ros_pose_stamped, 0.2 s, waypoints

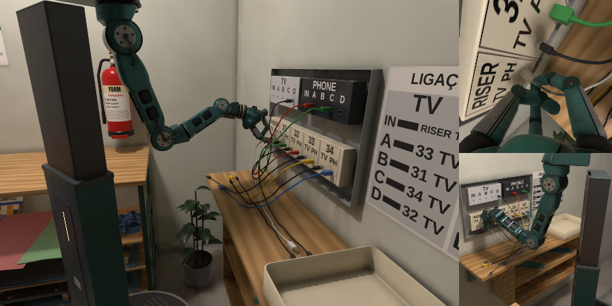R 542 -267 209, 44 -46 -77, -59 49 -63, 15, tips 0 30 107, 9 5 147, -7 4 147. Base. Camera -421 -826 493, 75 59 -30, 63 -78 1
pose: {position: {x: 0.5423, y: -0.2666, z: 0.2087}, orientation: {x: -0.388, y: 0.857, z: -0.320, w: 0.111}}
gripper: {position: 0.0154}
thumb: {thumb_x: 0.0000, thumb_y: 0.0295, thumb_z: 0.1066}
index: {index_x: 0.0087, index_y: 0.0050, index_z: 0.1468}
middle: {middle_x: -0.0072, middle_y: 0.0042, middle_z: 0.1466}
base: {forward: 0.0000, left: 0.0000, turn_left: 0.000}

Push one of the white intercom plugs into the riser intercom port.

pose: {position: {x: 0.5418, y: -0.2672, z: 0.2107}, orientation: {x: -0.387, y: 0.857, z: -0.322, w: 0.112}}
thumb: {thumb_x: 0.0000, thumb_y: 0.0294, thumb_z: 0.1067}
index: {index_x: -0.0079, index_y: -0.0047, index_z: 0.1353}
middle: {middle_x: 0.0089, middle_y: -0.0053, middle_z: 0.1356}
base: {forward: 0.0002, left: 0.0000, turn_left: 0.000}
